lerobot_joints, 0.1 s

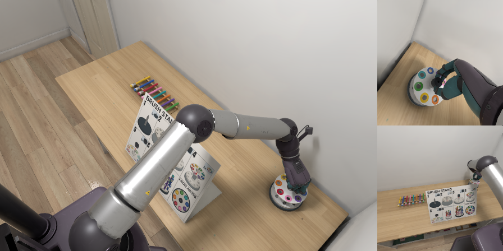R joints -7 71 -31 53 -9 63 99, 680 -182 946, -1 -1 -100, -16 -99 1, 19, tips 14 28 124, 25 62 125, 6 60 125, -10 43 56, -22 41 51. Torso joints 780. Base. Camera 115 -273 1836, 39 48 -79, 78 -63 0
{"j1.pos": -7.2, "j2.pos": 70.8, "j3.pos": -31.0, "j4.pos": 53.0, "j5.pos": -9.1, "j6.pos": 62.7, "j7.pos": 98.5, "grip.pos": 20, "thumb_x.pos": 14.0, "thumb_y.pos": 27.5, "thumb_z.pos": 124.1, "index_x.pos": 24.6, "index_y.pos": 62.4, "index_z.pos": 125.2, "middle_x.pos": 6.3, "middle_y.pos": 60.5, "middle_z.pos": 124.7, "ring_x.pos": -10.1, "ring_y.pos": 43.1, "ring_z.pos": 55.8, "little_x.pos": -21.7, "little_y.pos": 41.3, "little_z.pos": 51.1, "t1.pos": 780.4, "forward.pos": 0.0, "left.pos": 0.0, "turn_left.pos": 0.0}

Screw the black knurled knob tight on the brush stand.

{"j1.pos": -6.9, "j2.pos": 72.1, "j3.pos": -31.2, "j4.pos": 50.0, "j5.pos": -8.3, "j6.pos": 66.5, "j7.pos": 100.2, "grip.pos": 4, "thumb_x.pos": 16.7, "thumb_y.pos": 43.1, "thumb_z.pos": 119.9, "index_x.pos": 22.6, "index_y.pos": 52.7, "index_z.pos": 122.2, "middle_x.pos": 6.0, "middle_y.pos": 53.9, "middle_z.pos": 121.9, "ring_x.pos": -10.2, "ring_y.pos": 43.4, "ring_z.pos": 55.5, "little_x.pos": -21.0, "little_y.pos": 40.4, "little_z.pos": 51.8, "t1.pos": 780.5, "forward.pos": 0.2, "left.pos": -0.1, "turn_left.pos": 0.0}
